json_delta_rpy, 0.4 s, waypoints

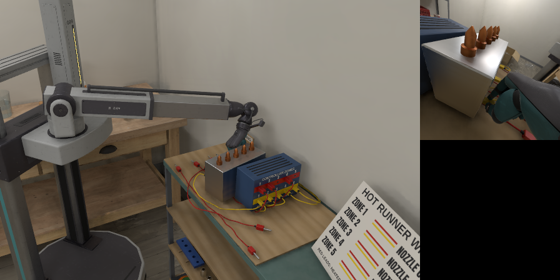R 707 318 916, 27 -14 -95, -45 -89 1, 0, tips 12 46 120, 15 65 123, 7 33 70, -8 29 64, -17 31 56. Base. Camera 1207 -1182 1884, -35 80 -48, 92 40 1

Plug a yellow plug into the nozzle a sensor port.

{"arm": {"position": {"x": -0.6, "y": 0.0, "z": -1.3}, "rotation": {"roll": 0.1, "pitch": -0.1, "yaw": 0.3}, "thumb": {"thumb_x": 10.0, "thumb_y": 34.9, "thumb_z": -25.3}, "index": {"index_x": 10.7, "index_y": -48.2, "index_z": -25.7}, "middle": {"middle_x": 0.1, "middle_y": -0.5, "middle_z": -0.5}, "ring": {"ring_x": -0.1, "ring_y": 0.2, "ring_z": -1.0}, "little": {"little_x": 0.5, "little_y": 0.0, "little_z": 0.7}}, "base": {"forward": -0.2, "left": 0.0, "turn_left": 0.0}}
